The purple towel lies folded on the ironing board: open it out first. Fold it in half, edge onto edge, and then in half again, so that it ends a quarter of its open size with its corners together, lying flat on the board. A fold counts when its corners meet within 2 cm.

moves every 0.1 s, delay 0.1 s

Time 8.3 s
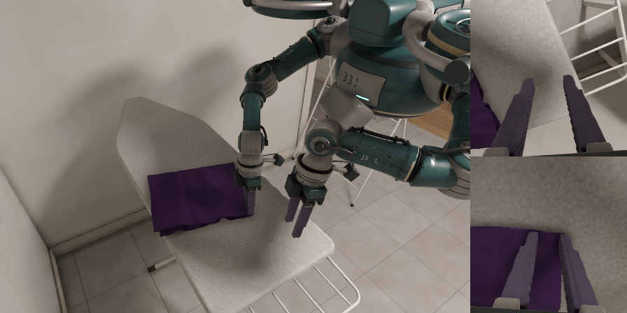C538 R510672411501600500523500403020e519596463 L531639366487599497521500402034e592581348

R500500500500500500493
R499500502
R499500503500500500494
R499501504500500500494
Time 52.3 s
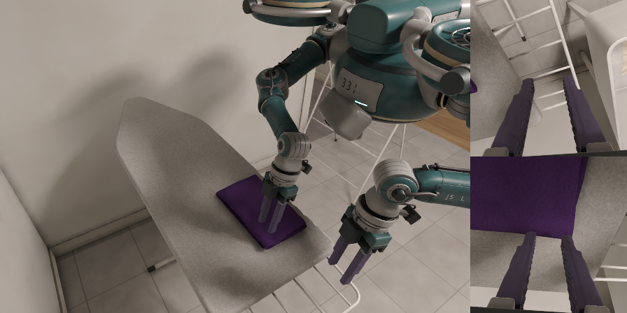C538 R519658385480597487553500415030e525592447 L551643341480598494529500404034e619584339

R490472519
R487473524
R485475528
R482477531
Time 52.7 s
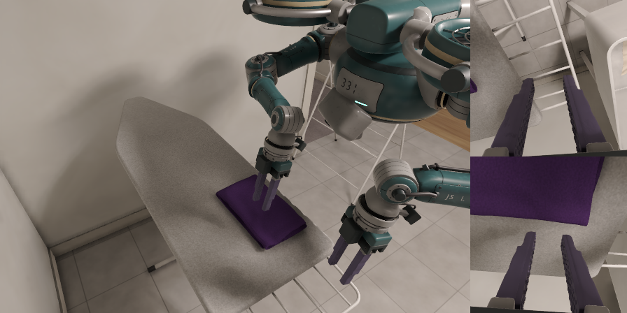C538 R515646394480597487553500415030e518586455 L551643341480598494529500404034e619584339

R479481535
R476484539e487494540
R476487539e491497538
R485493525e496499524
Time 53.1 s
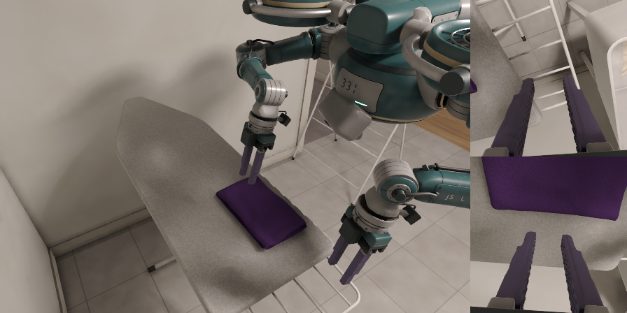C538 R506638409480597487553499415030e512582470 L551643341480598494529500404034e619584339

R495499509e499499507
R499501501
hold
hold
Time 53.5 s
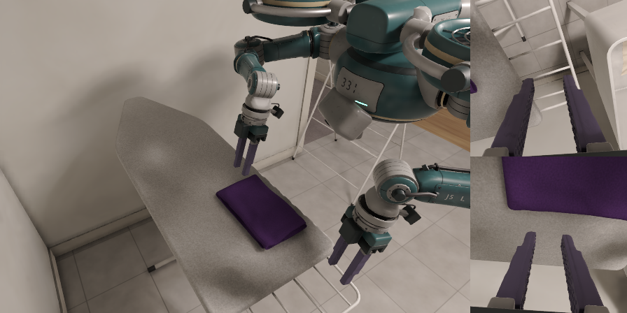C538 R504637414480597487553500415030e511581477 L551643341480598494529500404034e619583339

hold
hold
hold
hold
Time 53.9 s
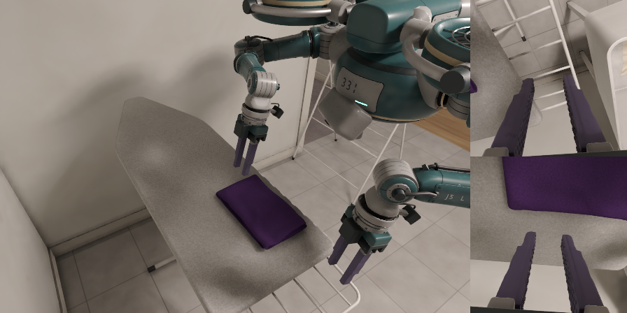C538 R503637414480597487553500415030e511581476 L551643341480598494529500404034e619583339

hold
hold
hold
hold
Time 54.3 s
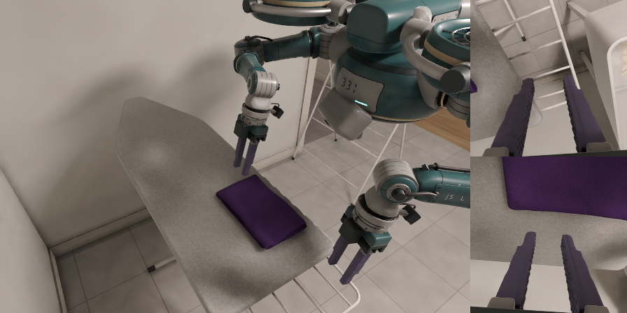C538 R504637414480597487553500415030e511581476 L551643341480598494529500404034e619583339

done
